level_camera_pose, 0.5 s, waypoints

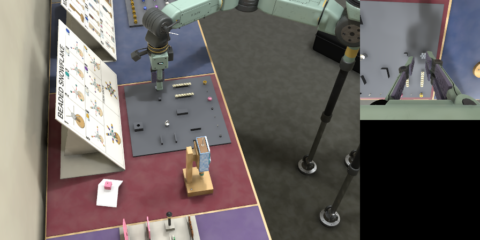R -77 1059 1098, -3 100 1, -19 -2 98, 27. Base. Camera 1110, 0 75 66, 100 0 0
R481765524497600501481498598027 B500500500

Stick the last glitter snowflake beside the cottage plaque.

R479765527500600500483500598027
